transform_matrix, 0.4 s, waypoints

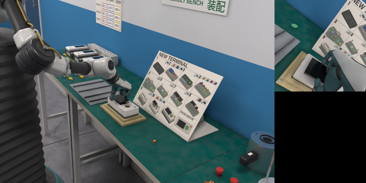R 343 -477 61, 3 7 -100, 95 -33 0, 28, tips 17 18 107, 16 77 108, 6 46 62, -10 43 56, -22 42 51. Base. Camera -566 -1193 625, 75 51 -41, 58 -81 5
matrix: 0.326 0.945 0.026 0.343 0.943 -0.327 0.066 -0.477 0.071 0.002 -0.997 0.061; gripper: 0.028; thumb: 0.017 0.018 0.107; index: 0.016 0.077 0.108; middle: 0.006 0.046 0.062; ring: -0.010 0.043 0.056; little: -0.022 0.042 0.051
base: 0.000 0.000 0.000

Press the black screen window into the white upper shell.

matrix: 0.326 0.945 0.026 0.343 0.943 -0.327 0.066 -0.477 0.070 0.003 -0.998 0.057; gripper: 0.014; thumb: 0.017 0.025 0.105; index: 0.017 0.068 0.105; ring: -0.011 0.042 0.056; little: -0.021 0.041 0.051
